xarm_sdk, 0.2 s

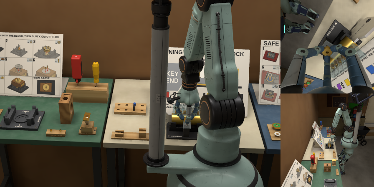R 273 94 97, 0 0 -100, 100 8 0, 21, tips 0 -18 145, 15 9 146, -17 9 146. Base. Camera -1268 193 1163, 85 5 -53, 7 -100 1
arm.set_servo_cartesian([272.6, 94.2, 96.5, -179.8, 0.1, 94.7])
arm.set_gripper_position(123)
arm.move_thumb(0.0, -17.6, 145.3)
arm.move_index(15.3, 9.0, 146.0)
arm.move_middle(-16.9, 9.5, 146.3)
base.move(0.0, 0.0, 0.0)

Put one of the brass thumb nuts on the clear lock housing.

arm.set_servo_cartesian([272.6, 94.2, 88.5, -179.9, 0.1, 94.7])
arm.set_gripper_position(35)
arm.move_thumb(0.0, -5.3, 139.3)
arm.move_index(-2.5, 1.5, 136.9)
arm.move_middle(2.8, 0.0, 135.3)
